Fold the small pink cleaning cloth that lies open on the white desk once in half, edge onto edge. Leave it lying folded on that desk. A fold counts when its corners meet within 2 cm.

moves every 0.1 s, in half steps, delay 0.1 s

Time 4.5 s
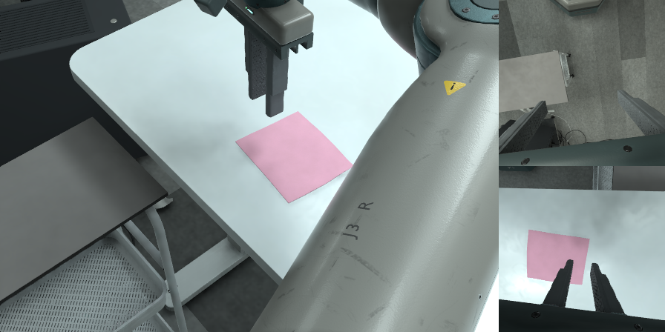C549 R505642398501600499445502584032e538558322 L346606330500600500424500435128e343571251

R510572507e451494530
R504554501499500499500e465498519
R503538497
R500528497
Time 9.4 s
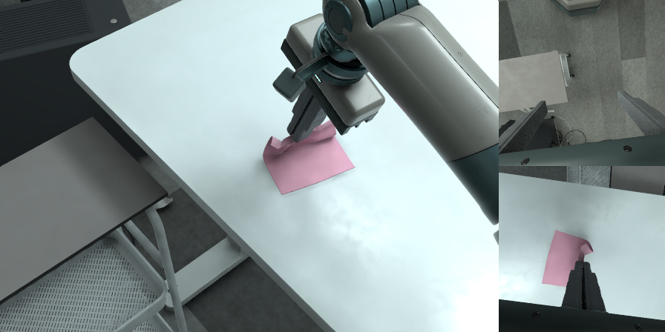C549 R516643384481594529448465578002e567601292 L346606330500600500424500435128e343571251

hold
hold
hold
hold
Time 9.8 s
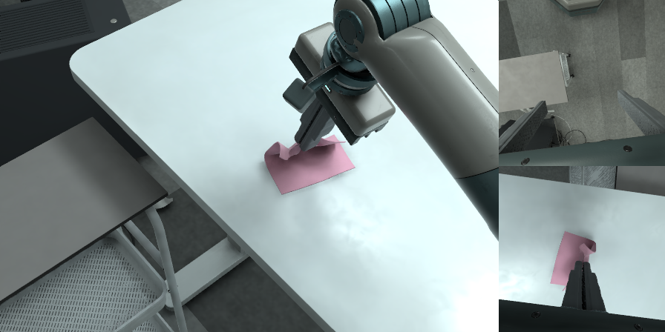C549 R517643383481594529448466578002e567603290 L346606330500600500424500435128e343571251

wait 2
R505502486501508499500
R511508477501516496500
R517516469503524494500
R517520471504526493500
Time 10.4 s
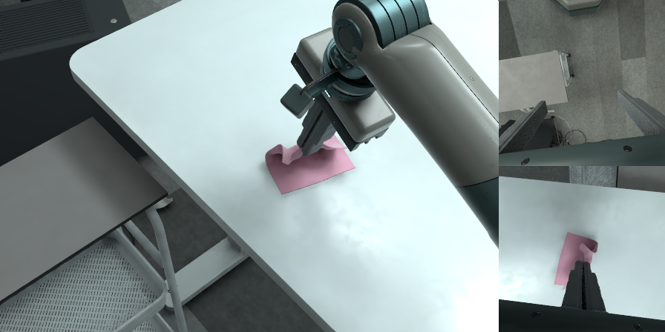C549 R518644380485594531453466581002e568605288 L346606330500600500424500435128e343571251

R515524473503522494500
R511524480503516494500
R507526484
R506524489
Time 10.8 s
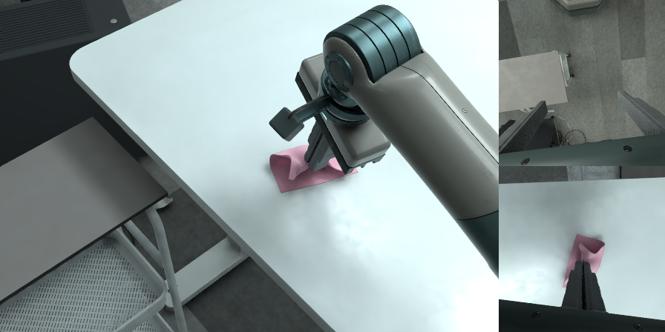C549 R521648377491594533460466585002e569609284 L346606330500600500424500435128e343571251

R504516493500502500500
hold
R500500497
hold
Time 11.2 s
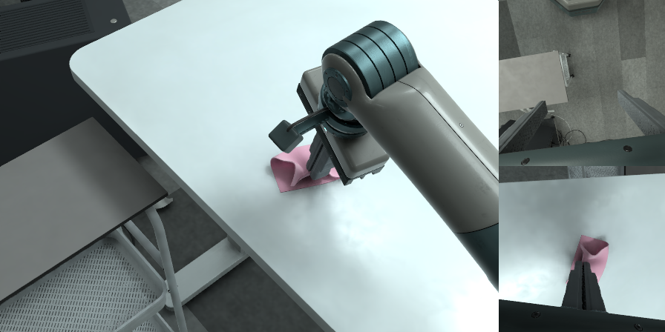C549 R521651376491594533461466586002e569610283 L346606330500600500424500435128e343571251

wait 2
R500496497500500500507
R501492496500500500510
R503488494
R504482490500500500504
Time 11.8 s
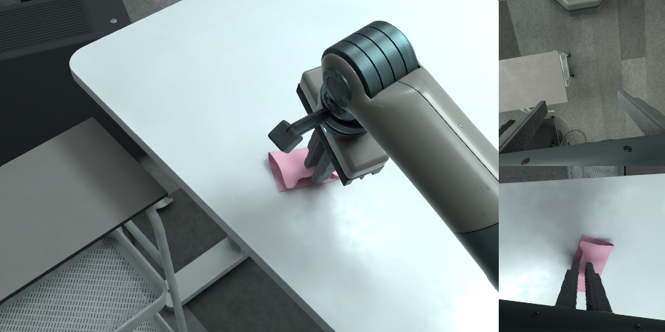C549 R521650376491594533461466586012e569610283 L346606330500600500424500435128e343571251

R505474486
R507464479500500500514
R508446474493500496500
R511430472483500492540
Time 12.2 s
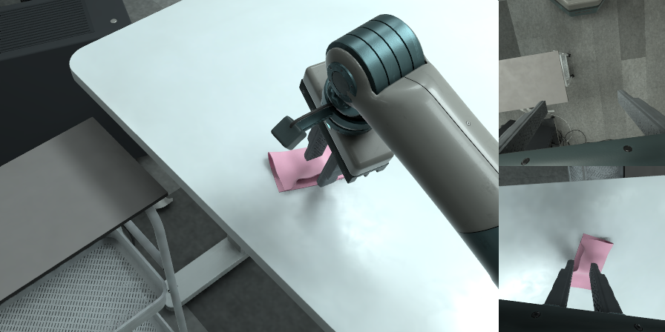C549 R522647374491594533461466586030e569610283 L346606330500600500424500435128e343571251

R511412472472500486500
R511400474463500484540
R510396479457500481540
R507400482456500479529
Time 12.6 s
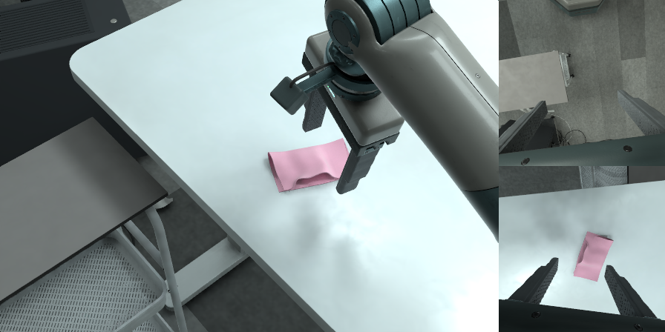C549 R524634370498598519459481590110e567597293 L346606330500600500424500435128e343571251

R503426486467500485500
R501456490480500492500
hold
hold
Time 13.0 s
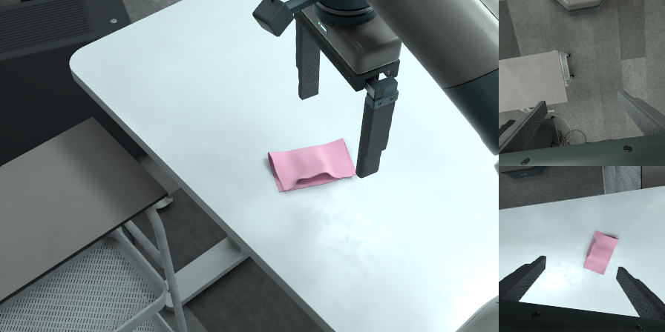C549 R524623369505600502459500591128e564586301 L346606330500600500424500435128e343571251

hold
hold
hold
hold
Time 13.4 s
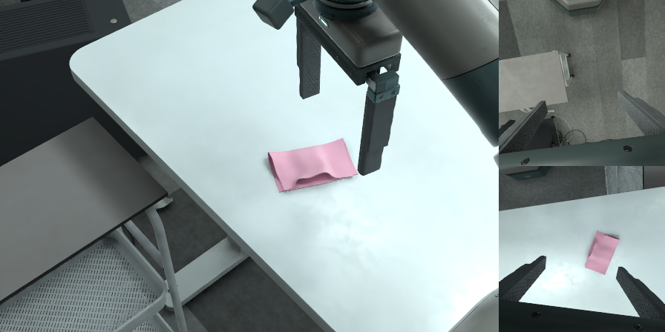C549 R524623369505600501459501591128e564586301 L346606330500600500424500435128e343571251

hold
hold
hold
hold
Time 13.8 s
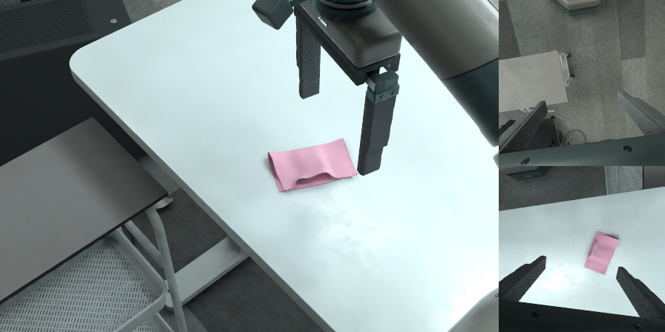C549 R524623369505600501459501591128e564586301 L346606330500600500424500435128e343571251

hold
hold
hold
hold
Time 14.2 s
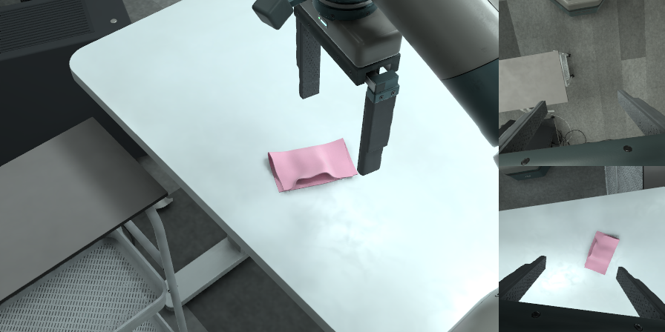C549 R524623369505600501459501591128e564586301 L346606330500600500424500435128e343571251

done
